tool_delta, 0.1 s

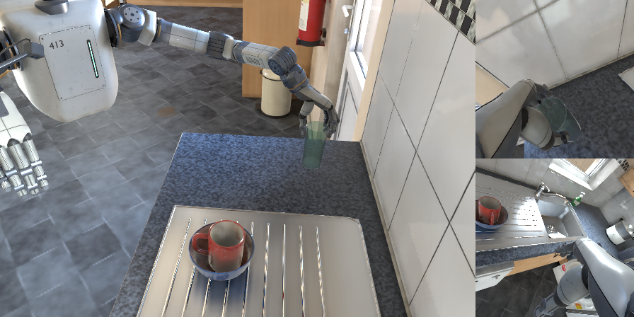R -369 416 521, 0 100 0, 63 0 -77, 96, tips 15 -12 123, 21 106 124, 4 106 125, -13 107 122, -28 104 102. L 221 586 892, -1 97 -25, -100 0 2, 54, tips 16 -13 124, 21 -81 125, 4 -83 125, -12 -77 121, -28 -79 109. Camera 706, 0 60 80, 100 0 0

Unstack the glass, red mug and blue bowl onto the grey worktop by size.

R500500500 L498501506500498500485t501478496i499511498m500509499r500502499l500500500
